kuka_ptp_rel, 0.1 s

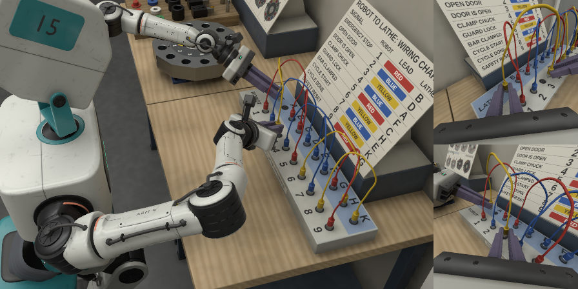R joints 113 18 -115 99 -134 34 80, 613 78 93, 69 52 -50, 60 -80 -1, 14. L joints 112 56 -118 90 -58 22 -22, 673 224 93, 69 -53 -49, -61 -79 1, 14. Torso joints 220. Base. Camera 184 -823 973, 20 69 -69, 96 -28 0

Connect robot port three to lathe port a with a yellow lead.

R: PTP_REL {A1 -0.33, A2 -0.42, A3 0.06, A4 -0.59, A5 -0.08, A6 -0.07, A7 -0.06}
R: GRIP(0.0)
L: PTP_REL {A1 -0.82, A2 -0.91, A3 0.50, A4 -1.07, A5 0.32, A6 -0.13, A7 -0.34}
L: GRIP(0.0)
